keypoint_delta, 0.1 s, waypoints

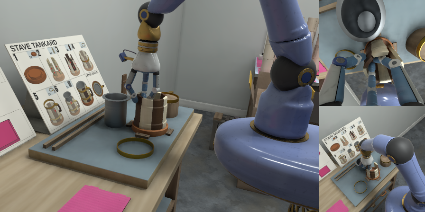R -26 284 862, -2 100 0, 88 2 48, 15, tips 0 -24 146, 10 6 146, -10 6 146. Base. Camera 1220, 3 33 94, 100 -9 0

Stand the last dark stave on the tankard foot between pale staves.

R502498501495500499503501503t500499500i500500500m499500500 B500500500
